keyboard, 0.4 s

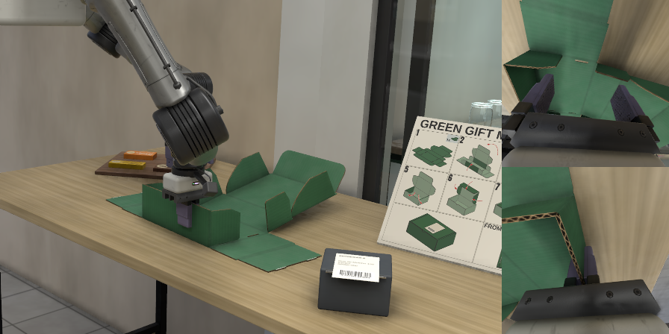R -114 491 1517, 1 100 1, -74 1 -67, 3. L -126 411 1731, 0 100 0, 73 0 68, 94. Base. Camera 532, 1 24 97, 100 -4 0

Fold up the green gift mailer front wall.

R> x3 L> d7 f1 w6
